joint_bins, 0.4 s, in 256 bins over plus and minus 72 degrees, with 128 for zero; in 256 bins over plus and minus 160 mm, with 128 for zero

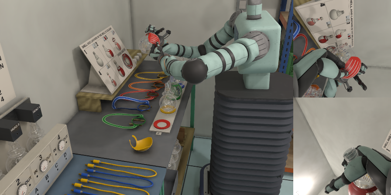R joints 40 27 -26 94 -2 38 137, 500 -52 1227, -33 70 64, 93 12 35, 23, tips 13 -9 104, 15 28 62, 5 25 64. L joints 72 63 -81 118 102 27 101, 481 20 1156, 3 -86 51, -79 29 53, 0, tips 11 -34 105, 17 -44 105, 5 -45 105. Torso joints 286. Base. Camera 261 1410 1596, 18 -87 -47, -98 -18 -5

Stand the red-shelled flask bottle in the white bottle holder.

128 128 128 128 128 128 128 76 128 128 128 128 128 128 128 128 128 125 127 130 126 118 126 137 0 128 128 128 128 128 128 128 128 128 128 128 128 128
